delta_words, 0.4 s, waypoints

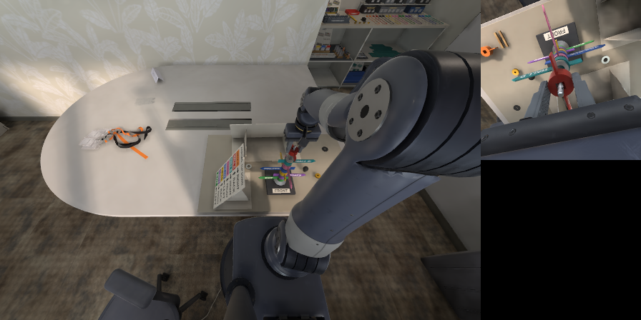R 214 506 392, 0 100 0, -100 0 0, 36. Base. Head 0 56. Camera 818, 0 83 56, 100 0 0

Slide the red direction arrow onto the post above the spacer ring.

R down 11 away 1 close 36 B500500500
